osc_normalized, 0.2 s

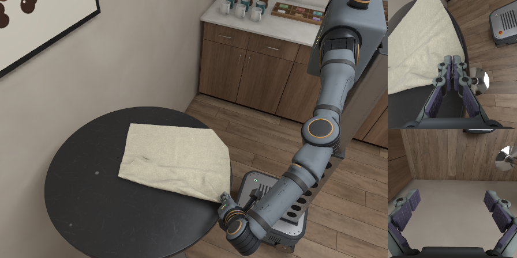R 402 -336 1417, 0 0 -100, 0 100 0, 106. L 258 619 1120, 33 -72 -61, -86 4 -52, 2. Camera 223 1088 1908, 22 -65 -73, -92 -38 5

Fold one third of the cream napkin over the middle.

[0.002, 0.000, 0.000, 0.000, 0.000, 0.000, -1.00, -0.003, 0.003, -0.009, 0.007, 0.001, 0.001, 0.93]
